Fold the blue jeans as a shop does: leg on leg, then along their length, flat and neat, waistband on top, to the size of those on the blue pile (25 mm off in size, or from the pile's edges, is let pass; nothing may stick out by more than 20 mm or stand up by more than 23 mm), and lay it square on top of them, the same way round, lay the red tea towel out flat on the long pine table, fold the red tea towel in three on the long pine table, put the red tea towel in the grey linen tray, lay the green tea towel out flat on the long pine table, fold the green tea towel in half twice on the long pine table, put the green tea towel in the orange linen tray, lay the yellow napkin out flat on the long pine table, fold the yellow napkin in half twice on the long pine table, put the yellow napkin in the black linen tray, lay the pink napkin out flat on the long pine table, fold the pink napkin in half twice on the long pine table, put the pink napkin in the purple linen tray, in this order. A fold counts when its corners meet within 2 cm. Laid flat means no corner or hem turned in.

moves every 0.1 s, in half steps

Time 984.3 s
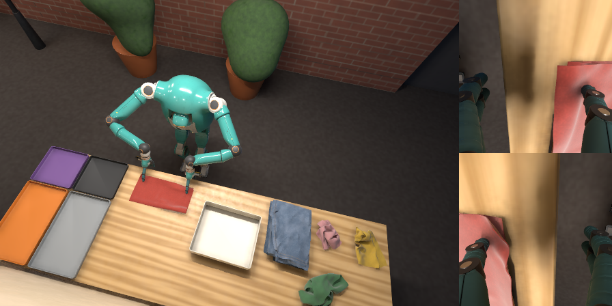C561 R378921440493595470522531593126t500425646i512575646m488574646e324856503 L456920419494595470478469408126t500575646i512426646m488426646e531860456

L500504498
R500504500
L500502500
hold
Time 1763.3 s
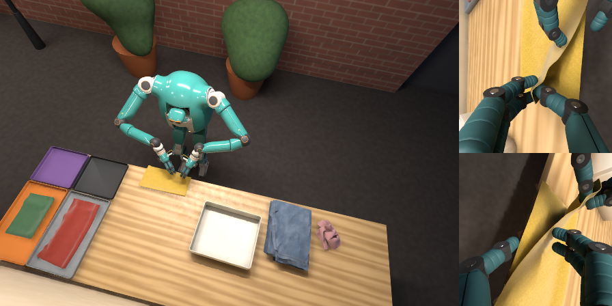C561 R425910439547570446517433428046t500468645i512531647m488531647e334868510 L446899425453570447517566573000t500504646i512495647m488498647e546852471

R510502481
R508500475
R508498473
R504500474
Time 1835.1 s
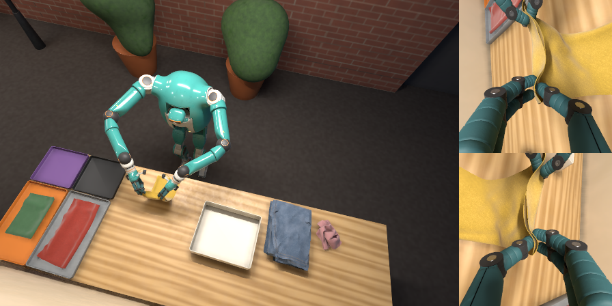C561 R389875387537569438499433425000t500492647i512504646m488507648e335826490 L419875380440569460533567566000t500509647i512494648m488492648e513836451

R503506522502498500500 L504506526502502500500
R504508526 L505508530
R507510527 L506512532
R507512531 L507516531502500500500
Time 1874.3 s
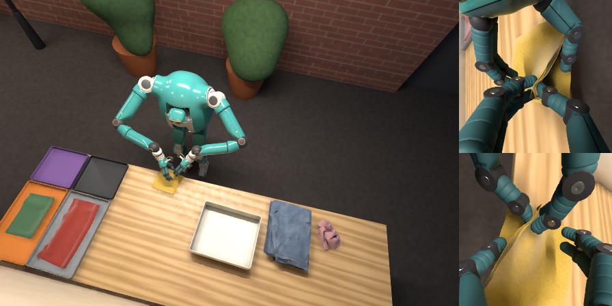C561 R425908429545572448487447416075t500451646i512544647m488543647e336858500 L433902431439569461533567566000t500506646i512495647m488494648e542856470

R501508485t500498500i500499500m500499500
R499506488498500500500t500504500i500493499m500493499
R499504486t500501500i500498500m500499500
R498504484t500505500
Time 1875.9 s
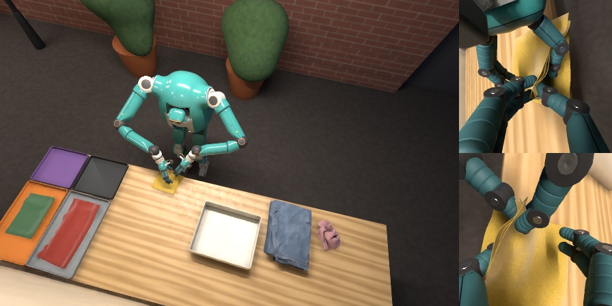C561 R424910424545572447487446417065t500458646i512541647m488541646e338858499 L433902431439569461533567566000t500506646i512495647m488494648e542856470

R500504498
R500504500
hold
R500506500
hold
Rt500498500
hold
Rt500497500
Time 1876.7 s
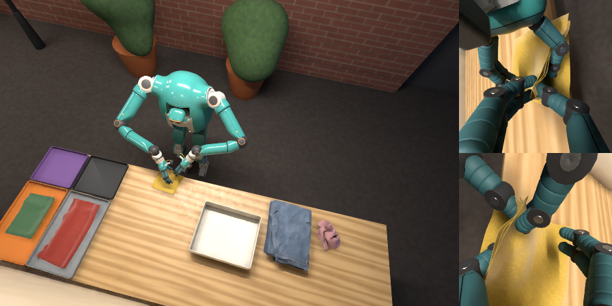C561 R424910424545572447487446417064t500459645i512541647m488541646e338858499 L433902431439569461533567566000t500506646i512495647m488494648e542856470

hold
hold
Rt500496500
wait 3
Rt500496501
hold
Rt500495501
R500504500 L500500498
hold
R500504500
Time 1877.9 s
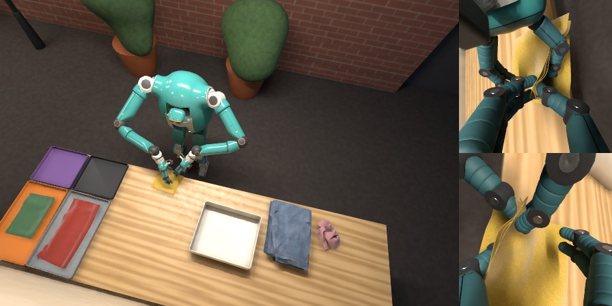C561 R424910424545572447487446417065t500458646i512541647m488541646e338858499 L433902431439569461533567566000t500506646i512495647m488494648e542856470

Rt500495500
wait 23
L499502496
L501506494
L502510489
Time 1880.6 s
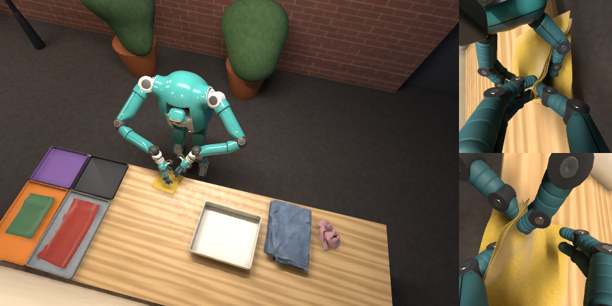C561 R424910424545572447487446417066t500458646i512541647m488541646e338858499 L433903430439569461533567566000t500506646i512495647m488494648e542856469

L504514489
L506516490
L509518494
L511518495
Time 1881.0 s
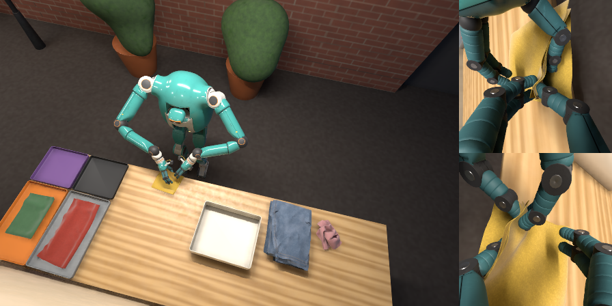C561 R424910424545572447487446417066t500458645i512541647m488541646e338858499 L435907428439569461533567566000t500506646i512495647m488494648e542857470

L509518496
L508520498
L505518503
L503514503
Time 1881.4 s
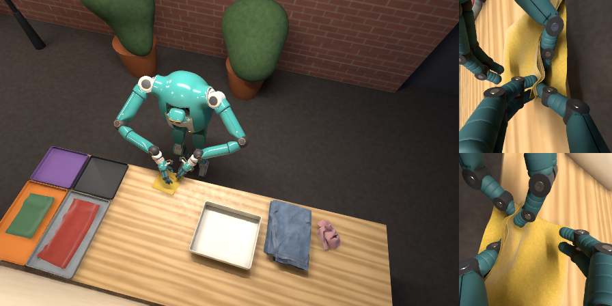C561 R424910424545572447487446417066t500458645i512541647m488541646e338858499 L436910428439569461533567566000t500506646i512495647m488494648e543858471

L502510501
Rt500495500
hold
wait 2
R499498502499500502500
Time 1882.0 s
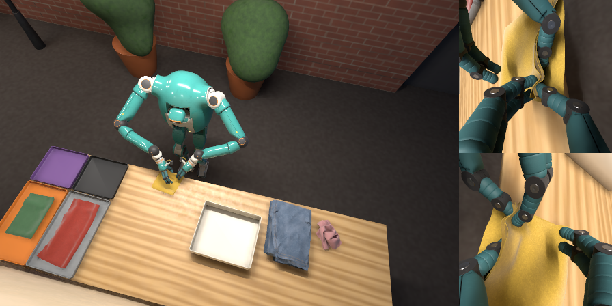C561 R424910424545572447487446417066t500458645i512541647m488541646e338858499 L436911428439569461533567566000t500506646i512495647m488494648e543859472

R499494504
R500492510 L500500500
R501494520t500499500
R499498531t500503500
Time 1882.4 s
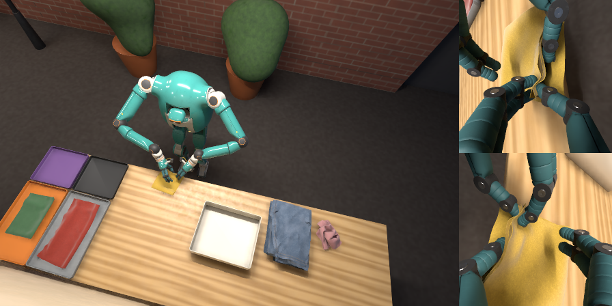C561 R424909427544572446488445417070t500454646i512541647m488541646e337858500 L436911428439569461533567566000t500506646i512495647m488494648e543859472

R499500537t500504500
R495498540
R492498543
R488496546t500501500
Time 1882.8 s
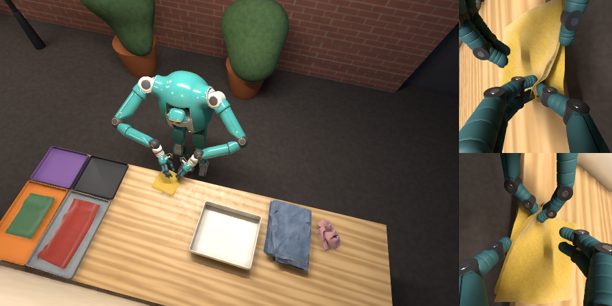C561 R423908436544572446488445417066t500457646i512541647m488541646e333860504 L436911428439569461533567566000t500506646i512495647m488494648e543859472

R490494544
R487492532
R489492521
R493494512
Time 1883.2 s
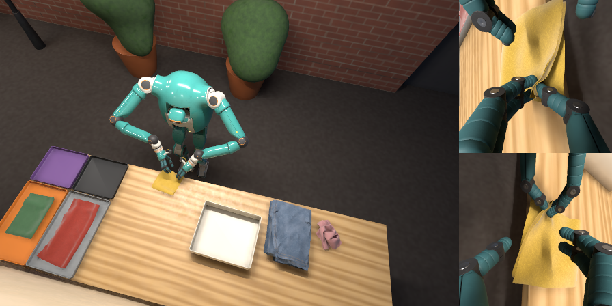C561 R420906443544572446488445417066t500457646i512541647m488541646e328860509 L436911428439569461533567566000t500506646i512495647m488494648e543859472

hold
hold
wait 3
L500506500
L502512500
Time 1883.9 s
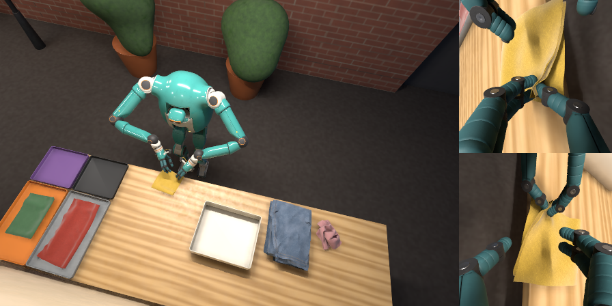C561 R420906443544572446488445417066t500457646i512541647m488541646e328859509 L436912428439569461533567566000t500506646i512495647m488494648e543859472

hold
hold
hold
hold
L494494491t500475485i500519490m500520489
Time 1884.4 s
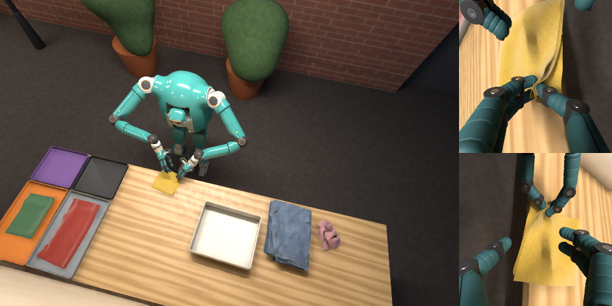C561 R420906443544572446488445417066t500457646i512541647m488541646e328859509 L437913428439569461533567566000t500506646i512495647m488494648e543859472

L490486484t500493493i500504495m500505495
L490486484t500513499i500486499m500487499
L493492489t500521499i500481499m500481499
L498498499t500523501i500477501m500478500
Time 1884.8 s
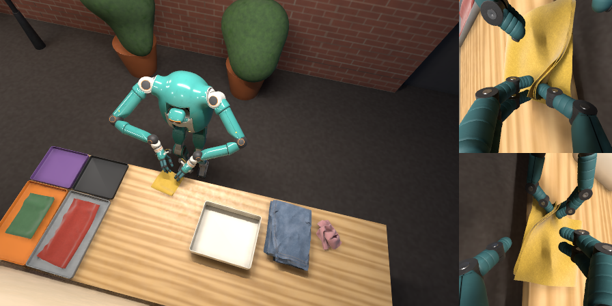C561 R420906443544572446488445417066t500457646i512541647m488541646e328859509 L435910425439569461533567566014t500516645i512486646m488485646e541858470

L501500506t500513500i500487500m500487500
L506502515t500504500i500495500m500495500
L508502523
L508500527m500501500
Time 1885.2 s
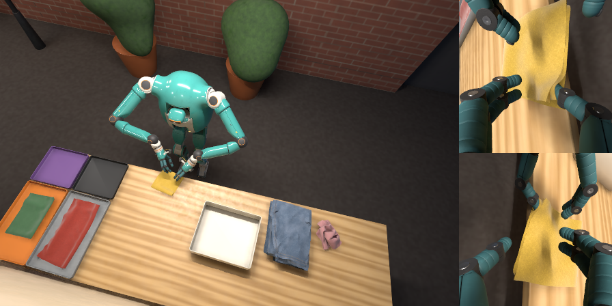C561 R420906443544572446488445417066t500457646i512541647m488541646e328859509 L436911428439569461533567566039t500528645i512473646m488473646e542858472

L508498527
L507496527
L507492529
L507490531
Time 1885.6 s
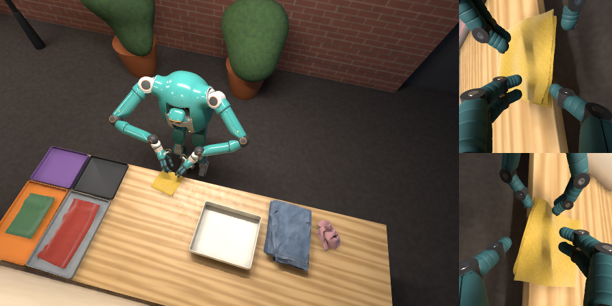C561 R420906443544572446488445417066t500457646i512541647m488541646e328859509 L437909434439569461533567566038t500528645i512473646m488473646e545859474

L505492530
L504496518
L501498506
hold
